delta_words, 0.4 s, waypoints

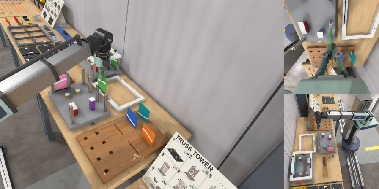R -130 592 867, 0 100 0, 79 0 62, 3. Base. Camera 805, 9 61 78, 99 -15 0

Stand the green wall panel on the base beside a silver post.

R down 66 close 3 B500500500
